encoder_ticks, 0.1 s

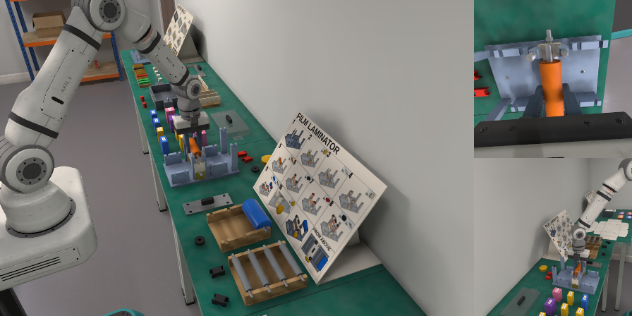R joints -23 38 106 0 35 -61, 541 206 96, 0 0 -100, -99 10 0, 29. Torso joints 537. Base. Camera 205 -889 789, 35 76 -55, 90 -43 -3
1784,2482,3258,2050,2452,1353,29,537,0,0,2048

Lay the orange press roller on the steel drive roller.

1783,2484,3260,2041,2448,1362,19,537,0,0,2048
